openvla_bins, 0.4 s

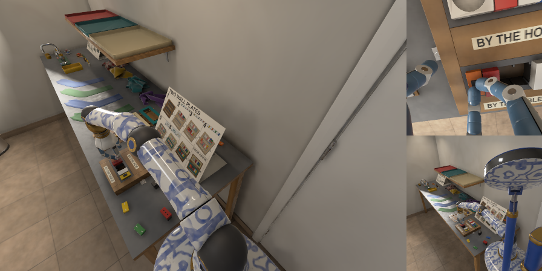R -429 99 872, 0 71 70, -1 70 -71, 37, tips 0 -63 147, 9 6 147, -5 3 145. Base. Head -39 45. Camera 743, 0 -71 -70

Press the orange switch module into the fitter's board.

128 128 128 129 128 129 88 128 128 128 129 128 128 123 131 129 128 128 128 128 128
